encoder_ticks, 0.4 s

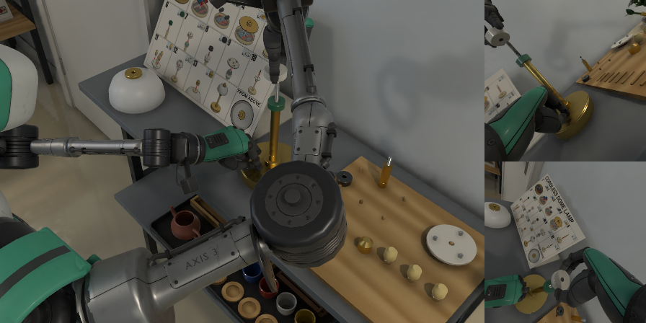R joints 123 37 -90 81 97 -71 15, 609 -104 255, 0 0 -100, 86 51 -1, 36, tips 15 19 125, 24 70 126, 6 70 126, -10 43 56, -22 42 51. L joints 54 20 -62 105 2 -56 50, 565 -94 21, 46 -24 -86, -76 40 -51, 0, tips 9 -54 119, 16 -58 127, 6 -44 70, -10 -42 61, -21 -40 56. Torso joints 200. Base. Camera -13 -540 770, 55 45 -71, 64 -77 1
3449,2470,1020,2964,3148,1242,2224,36,15,19,125,24,70,126,6,70,126,-10,43,56,-22,42,51,2667,2275,1340,3247,2075,1413,2613,0,9,-54,119,16,-58,127,6,-44,70,-10,-42,61,-21,-40,56,200,0,0,2048

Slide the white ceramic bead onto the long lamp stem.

3447,2468,1020,2956,3148,1245,2218,20,16,29,123,24,65,125,6,66,125,-11,42,56,-21,41,52,2663,2271,1332,3221,2082,1420,2611,0,16,-48,122,18,-42,122,7,-44,69,-10,-41,61,-21,-40,56,200,0,0,2048
